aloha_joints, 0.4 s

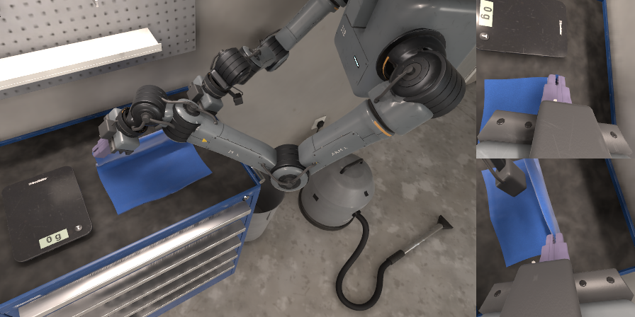R joints 33 -1 -54 102 3 -96 28, 514 92 1069, 58 10 -81, 36 -92 14, 3. L joints 32 3 -11 86 6 -77 27, 714 209 1067, 66 5 -75, 30 -93 21, 3. Torso joints 510. Camera 458 693 1718, -11 -58 -80, -99 5 10
[0.566, 0.054, -0.196, 1.504, 0.102, -1.345, 0.473, 0.03, 0.568, -0.017, -0.935, 1.785, 0.060, -1.681, 0.496, 0.03, 0.510]

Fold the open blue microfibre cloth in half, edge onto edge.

[0.474, 0.085, -0.118, 1.592, 0.062, -1.348, 0.425, 0.03, 0.603, -0.049, -1.066, 1.722, 0.088, -1.664, 0.598, 0.00, 0.510]
